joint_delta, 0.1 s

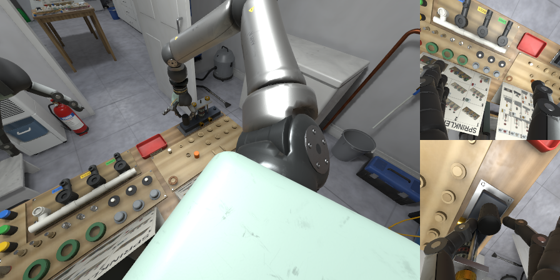R joints -49 127 20 94 -53 21 108, 513 -479 85, 0 1 -100, 96 27 0, 38, tips 0 -28 145, 23 103 129, 0 27 146, -23 98 134. L joints 133 -14 -121 57 -83 57 -118, 557 -67 363, 0 0 -100, 0 -100 0, 126, tips 0 76 145, 23 -74 147, 0 -74 147, -23 -74 147. Torso joints 730. Camera 96 -66 622, 33 -52 -79, -84 -54 0

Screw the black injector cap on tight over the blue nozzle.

R499500500499501500500494t500500500i500500500m500495500r500505496 L500500499499500500500500
